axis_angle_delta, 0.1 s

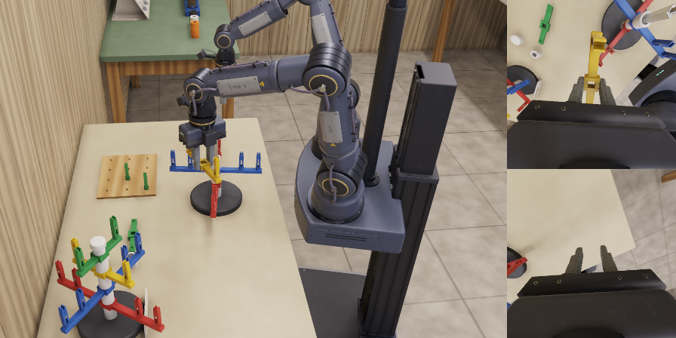R 454 -306 152, 0 0 -100, -16 -99 0, 33. L 419 225 249, 0 0 -100, -76 -65 0, 27. Base. Camera 164 1361 1071, 9 -81 -59, -99 -13 3

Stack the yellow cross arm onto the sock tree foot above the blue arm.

right position: 0.0 0.0 0.0
left position: 0.7 -6.2 1.2; rotation: -0.02 0.01 -1.00 15.3; gripper: 0.0
base: 0.0 0.0 0.0
